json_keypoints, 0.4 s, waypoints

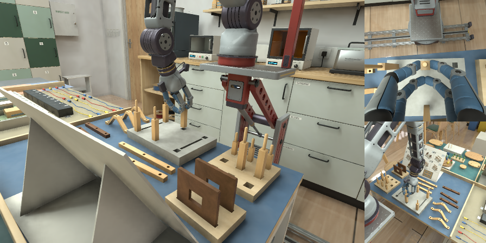R 540 -30 122, -43 1 -90, 3 100 0, 11, tips 18 -13 146, 18 14 147, -18 4 143, -18 -6 143. Base. Camera 1093 470 356, -70 -62 -36, -67 74 3
{"arm": {"points": [591.6, -31.6, 230.4, 539.0, -45.6, 122.4, 540.1, -14.1, 122.4], "thumb": [18.3, -13.1, 146.3], "index": [18.4, 14.4, 146.5], "middle": [-18.4, 4.4, 143.2], "ring": [-18.4, -5.6, 143.4]}, "base": [0.0, 0.0, 0.000]}

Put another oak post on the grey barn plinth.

{"arm": {"points": [591.6, -31.4, 225.7, 539.2, -39.7, 117.6, 539.8, -19.7, 117.6], "thumb": [18.3, 9.9, 134.3], "index": [18.4, -18.7, 128.5], "middle": [-18.4, -18.6, 129.2], "ring": [-18.4, 17.5, 129.4]}}
